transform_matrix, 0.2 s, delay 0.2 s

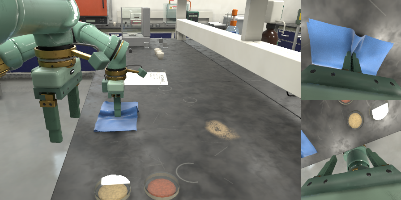R 443 -73 135, 0 0 -100, -17 -99 0, 90. L 537 223 14, 0 0 -100, -5 -100 0, 4. Camera 558 -521 363, 11 92 -38, 99 -11 1
right matrix: 0.986 -0.167 0.003 0.443 -0.167 -0.986 0.001 -0.073 0.003 -0.002 -1.000 0.135; gripper: 0.090
left matrix: 0.999 -0.046 -0.003 0.537 -0.046 -0.999 -0.004 0.223 -0.003 0.004 -1.000 0.014; gripper: 0.004

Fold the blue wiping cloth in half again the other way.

left matrix: 0.999 -0.046 -0.005 0.537 -0.046 -0.999 -0.004 0.223 -0.005 0.004 -1.000 0.024; gripper: 0.006
